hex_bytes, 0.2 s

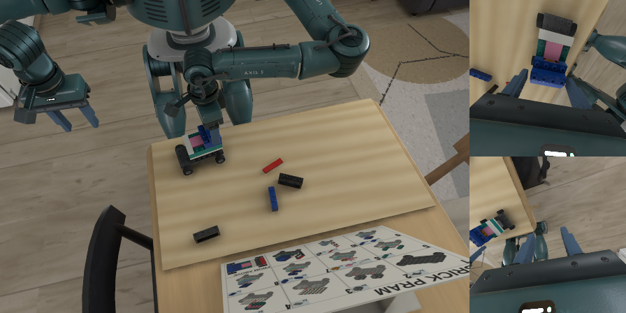R -368 510 393, 0 100 0, -99 0 -16, 50. L -92 624 455, 0 100 0, -36 0 93, 76. Base. Camera 752, -4 86 50, 100 4 0

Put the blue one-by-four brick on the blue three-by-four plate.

8008008008008008008AC7F27E87008008008004FE800800800
